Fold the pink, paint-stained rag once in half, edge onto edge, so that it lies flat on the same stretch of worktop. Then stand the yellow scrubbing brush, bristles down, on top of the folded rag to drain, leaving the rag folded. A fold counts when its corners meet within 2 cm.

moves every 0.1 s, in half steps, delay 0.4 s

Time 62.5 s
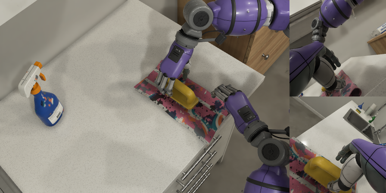C559 R507698383500600499432499427062t515508624i521584625m504584625r488584622e594660404 L542704371465569563534572439035t515478624i521428625m504428625r488428622e553713256

R454532550
R468556536 L500500500
R483564520 L501490499
R494556509 L501476499e486488503
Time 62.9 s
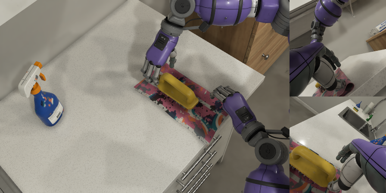C559 R496696394500600499432500427062t515508624i521585625m504585625r487585622e582652403 L542710373465569563534572439035t515478624i521428625m504428625r488428622e556715256

R500542500 L503464491e480484503
R501532499 L506458483
R501516499 L508470463
L509486445
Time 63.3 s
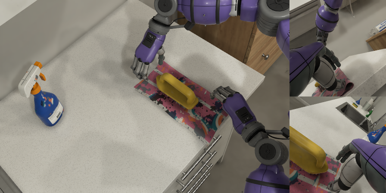C559 R489706402501600499432500427062t515508624i521585625m504585625r487586622e571648400 L543710373465569563534572440035t515478624i521428625m504428625r488428622e556715256

R500500500 L512496428
L516496418e492514434
L518496416e492512431
L516496418e495510431
